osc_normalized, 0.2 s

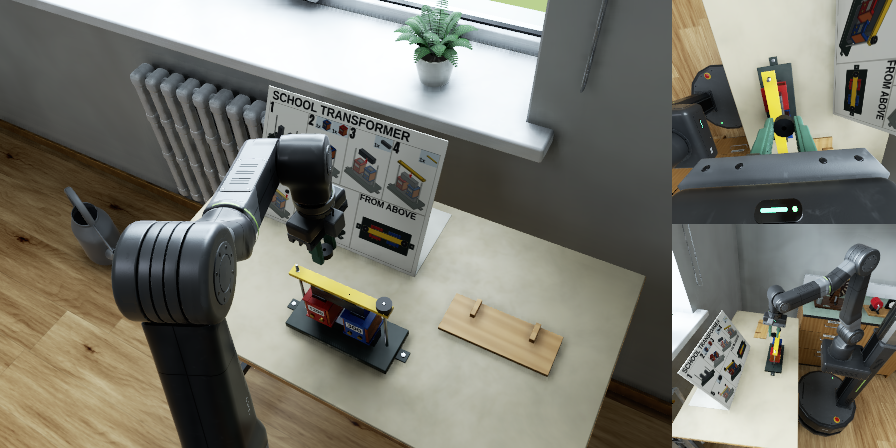R 495 174 224, 0 -1 -100, 100 4 0, 28. Base. Camera 11 -308 1110, 47 43 -77, 58 -81 -10

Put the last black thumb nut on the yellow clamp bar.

[-0.062, 0.153, 0.008, -0.009, 0.003, 0.222, 0.99, 0.000, 0.000, 0.000]
